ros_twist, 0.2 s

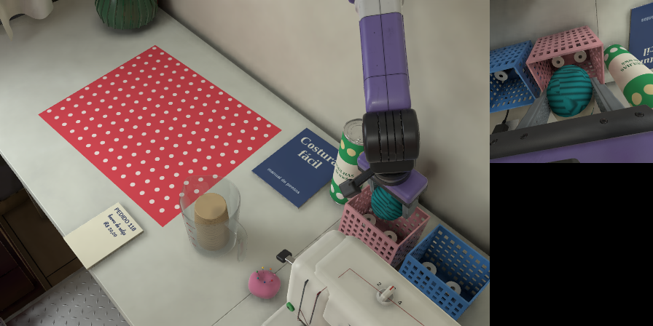R 528 -481 172, 35 0 -94, 1 100 0, 65. Camera -41 -705 954, 42 47 -78, 75 -66 0

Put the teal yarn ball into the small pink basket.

twist: {linear: {x: 0.001, y: 0.000, z: -0.023}, angular: {x: 0.00, y: 0.00, z: 0.00}}
gripper: {position: 0.059}
